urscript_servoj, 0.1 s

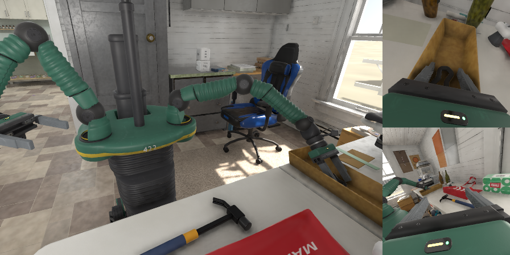R joints 104 18 35 128 55 99 37, 319 -316 282, 61 79 -7, 79 -61 -1, 110. L joints 58 67 17 59 50 31 89, 638 629 30, 78 3 -63, 4 -100 0, 67. Torso joints 480. Base. Camera 953 -175 547, -82 39 -42, 43 90 1
servoj([1.8158, 0.3194, 0.6068, 2.2285, 0.9574, 1.7218, 0.6390]) # right
rq_move(0) # right
servoj([1.0040, 1.1654, 0.2964, 1.0328, 0.8709, 0.5420, 1.5447]) # left
rq_move(100) # left
set_torso([0.480])
set_base([0.000, 0.000, 0.0000])

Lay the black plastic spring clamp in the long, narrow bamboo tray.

servoj([1.8161, 0.3203, 0.6064, 2.2278, 0.9566, 1.7222, 0.6388]) # right
servoj([1.0077, 1.0903, 0.2801, 1.0744, 0.8640, 0.5671, 1.5809]) # left
